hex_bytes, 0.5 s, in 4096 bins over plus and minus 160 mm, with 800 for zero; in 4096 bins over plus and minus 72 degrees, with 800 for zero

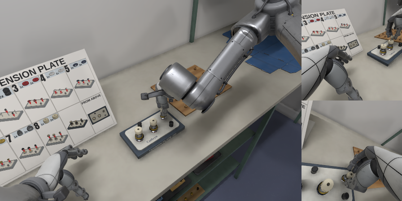R 24 524 520, 1 100 0, -15 0 99, 27, tips 15 29 134, 26 72 135, 6 72 135, -11 43 71. L -207 523 277, 38 89 26, 31 15 -94, 104, tips 9 10 133, 25 -112 135, 6 -113 135, -11 -113 131. Base. Camera 601, -3 68 73, 100 4 0

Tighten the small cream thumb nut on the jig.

7FF8087FC7FC7FE303BCE800800800800800800800800800800800800806800801800800800000800800800800800800800800800800800800800800800
